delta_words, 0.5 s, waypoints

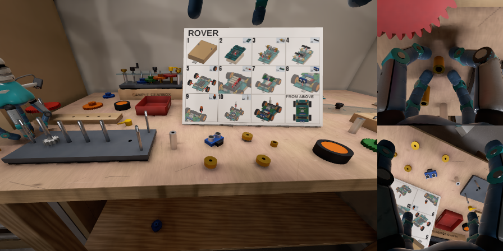R 76 -45 176, 0 100 0, -94 0 33, 126, tips 0 -73 123, 72 0 123, 0 72 123, -72 0 123. L -419 185 303, 0 100 0, 68 0 74, 34, tips 0 24 123, 24 0 123, 0 -24 123, -24 0 123. Base. Head 19 29. Camera 202, 0 48 88, 100 0 0

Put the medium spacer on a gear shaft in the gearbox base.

R right 0 L right 0 close 16t500492500i493500500m500509500r507500500
